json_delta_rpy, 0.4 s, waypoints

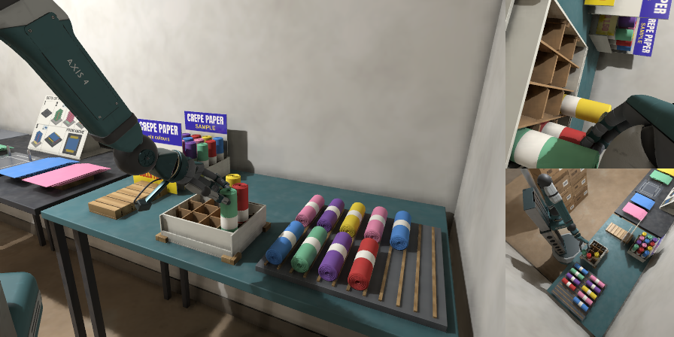R 235 -466 135, -27 -75 -61, 94 -34 0, 33, tips 15 22 124, 21 70 125, 4 71 125. Base. Camera -407 -233 432, 85 -41 -32, -43 -90 0

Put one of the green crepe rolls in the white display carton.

{"arm": {"position": {"x": 0.0, "y": 0.0, "z": -2.0}, "rotation": {"roll": -0.1, "pitch": 0.1, "yaw": -0.1}, "grip": 0.19, "thumb": {"thumb_x": 0.7, "thumb_y": 16.0, "thumb_z": -4.0}, "index": {"index_x": -0.5, "index_y": -9.0, "index_z": -2.1}, "middle": {"middle_x": -0.1, "middle_y": -7.1, "middle_z": -2.1}}}
